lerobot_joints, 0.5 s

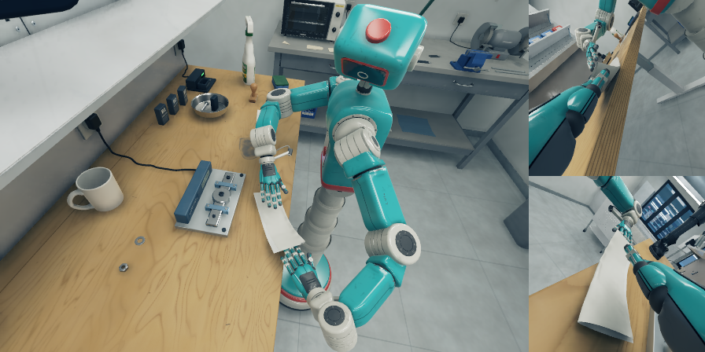R joints 76 -2 -86 89 98 -47 -20, 208 185 1012, -23 19 -95, -22 95 24, 17, tips 37 69 49, 17 92 68, 3 100 69, -12 94 66, -26 77 60. L joints -46 49 61 74 124 -105 -103, 119 383 971, 21 -35 -91, -46 79 -41, 19, tips 37 -69 49, 18 -94 64, 3 -101 67, -12 -97 63, -26 -81 56. Torso joints 429. Camera 201 623 1550, 7 -68 -73, -98 -17 6
{"right_j1.pos": 75.9, "right_j2.pos": -1.7, "right_j3.pos": -86.3, "right_j4.pos": 89.4, "right_j5.pos": 97.9, "right_j6.pos": -47.2, "right_j7.pos": -19.8, "right_grip.pos": 27, "right_thumb_x.pos": 37.0, "right_thumb_y.pos": 68.8, "right_thumb_z.pos": 48.5, "right_index_x.pos": 17.0, "right_index_y.pos": 91.6, "right_index_z.pos": 67.7, "right_middle_x.pos": 3.0, "right_middle_y.pos": 99.8, "right_middle_z.pos": 68.8, "right_ring_x.pos": -11.6, "right_ring_y.pos": 93.6, "right_ring_z.pos": 66.1, "right_little_x.pos": -25.7, "right_little_y.pos": 77.4, "right_little_z.pos": 60.0, "left_j1.pos": -46.0, "left_j2.pos": 49.2, "left_j3.pos": 60.6, "left_j4.pos": 73.7, "left_j5.pos": 123.7, "left_j6.pos": -104.7, "left_j7.pos": -102.9, "left_grip.pos": 30, "left_thumb_x.pos": 36.6, "left_thumb_y.pos": -68.7, "left_thumb_z.pos": 49.0, "left_index_x.pos": 17.6, "left_index_y.pos": -94.4, "left_index_z.pos": 64.3, "left_middle_x.pos": 2.6, "left_middle_y.pos": -101.1, "left_middle_z.pos": 67.3, "left_ring_x.pos": -11.9, "left_ring_y.pos": -96.8, "left_ring_z.pos": 63.1, "left_little_x.pos": -26.4, "left_little_y.pos": -80.9, "left_little_z.pos": 56.1, "t1.pos": 429.3}

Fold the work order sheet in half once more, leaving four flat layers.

{"right_j1.pos": 71.6, "right_j2.pos": -1.6, "right_j3.pos": -90.8, "right_j4.pos": 89.5, "right_j5.pos": 90.2, "right_j6.pos": -42.0, "right_j7.pos": -26.1, "right_grip.pos": 28, "right_thumb_x.pos": 36.6, "right_thumb_y.pos": 68.8, "right_thumb_z.pos": 49.7, "right_index_x.pos": 17.1, "right_index_y.pos": 93.4, "right_index_z.pos": 65.5, "right_middle_x.pos": 3.0, "right_middle_y.pos": 100.5, "right_middle_z.pos": 68.3, "right_ring_x.pos": -11.6, "right_ring_y.pos": 95.2, "right_ring_z.pos": 64.7, "right_little_x.pos": -26.7, "right_little_y.pos": 81.4, "right_little_z.pos": 56.0, "left_j1.pos": -46.0, "left_j2.pos": 49.2, "left_j3.pos": 60.6, "left_j4.pos": 73.7, "left_j5.pos": 123.7, "left_j6.pos": -104.7, "left_j7.pos": -102.9, "left_grip.pos": 29, "left_thumb_x.pos": 35.9, "left_thumb_y.pos": -68.9, "left_thumb_z.pos": 49.1, "left_index_x.pos": 17.5, "left_index_y.pos": -94.1, "left_index_z.pos": 64.5, "left_middle_x.pos": 2.5, "left_middle_y.pos": -100.6, "left_middle_z.pos": 67.7, "left_ring_x.pos": -11.8, "left_ring_y.pos": -96.6, "left_ring_z.pos": 63.6, "left_little_x.pos": -26.4, "left_little_y.pos": -80.8, "left_little_z.pos": 56.2, "t1.pos": 429.3}
